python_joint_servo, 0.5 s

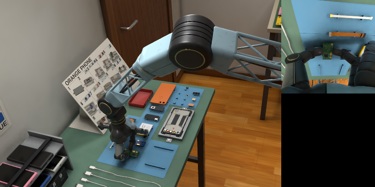R joints -15 65 -21 78 24 46 79, 830 14 12, -7 -5 -100, -4 -100 5, 24, tips 0 -26 158, 30 121 160, 0 21 160, -30 121 161. Torso joints 606. Camera 310 883 1034, 36 -73 -59, -93 -36 -12
arm.servo_j([-0.261, 1.130, -0.374, 1.359, 0.412, 0.804, 1.385])
arm.gripper.move(0.024)
arm.move_thumb(0.000, -0.026, 0.158)
arm.move_index(0.030, 0.121, 0.160)
arm.move_middle(0.000, 0.021, 0.160)
arm.move_ring(-0.030, 0.121, 0.161)
torso.move(0.606)

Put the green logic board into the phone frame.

arm.servo_j([-0.200, 1.015, -0.371, 1.527, 0.404, 0.743, 1.281])
arm.gripper.move(0.021)
arm.move_thumb(0.000, -0.025, 0.157)
arm.move_index(0.030, 0.122, 0.159)
arm.move_middle(0.000, 0.020, 0.160)
arm.move_ring(-0.030, 0.120, 0.161)
